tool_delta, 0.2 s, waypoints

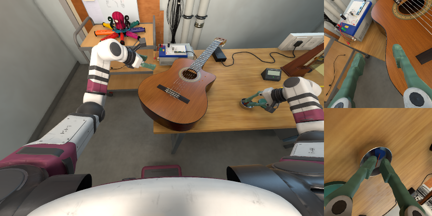R 503 511 364, -31 88 35, -60 -47 65, 8. L -71 347 500, 54 62 57, 62 16 -77, 60. Camera 539, 0 84 54, 100 0 0

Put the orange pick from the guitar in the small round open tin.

R500501497500500500501 L500500500
